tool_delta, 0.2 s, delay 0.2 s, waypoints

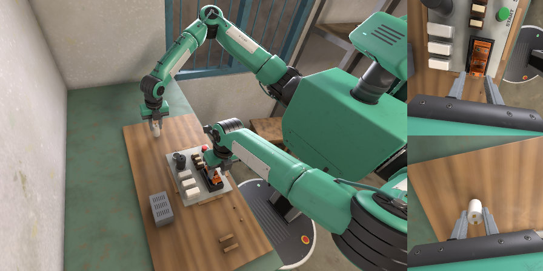R -145 649 664, 0 100 0, 92 0 39, 29. L 112 611 412, -1 100 0, 92 1 39, 38. Base. Camera 725, 8 71 70, 99 -11 0

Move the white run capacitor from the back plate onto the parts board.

R504498501499500500494 L500506500500500500500 B500500500
